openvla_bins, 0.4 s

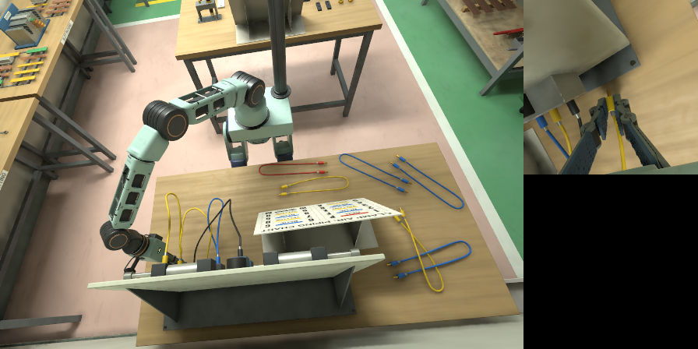R -301 325 903, 40 56 73, -90 8 43, 13. Base. Camera 967, -11 -45 -89

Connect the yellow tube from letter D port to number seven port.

87 101 110 134 73 129 0 128 128 128
